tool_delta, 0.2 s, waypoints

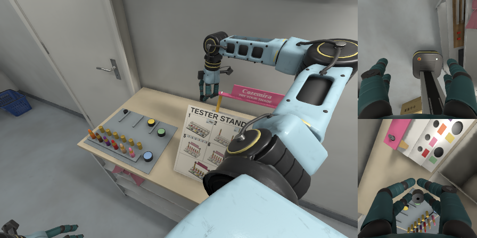R 129 381 535, 0 100 0, 20 0 -98, 2, tips 19 -11 128, 19 7 127, -19 20 130, -19 -18 130. L -351 545 12, 0 100 0, 64 0 77, 112, tips 19 66 131, 19 -66 131, -19 -66 131, -19 66 131. Base. Head -51 45. Camera 607, 0 70 71, 100 0 0

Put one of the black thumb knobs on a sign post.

R505502498500499500499t500500501i500499499m500489497r500512496 L500500500 B500500500 E500500
